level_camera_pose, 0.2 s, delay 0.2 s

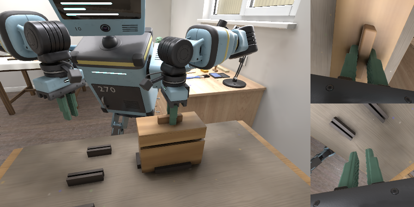R -248 251 404, 0 100 0, -42 0 -91, 13. L 51 290 433, 0 100 0, -20 0 98, 16. Base. Camera 473, 0 48 88, 100 0 0
R438563351500600500458500409013 L513572358500600500480500598016 B500500500

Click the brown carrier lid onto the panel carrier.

L513573358500600500481500598000
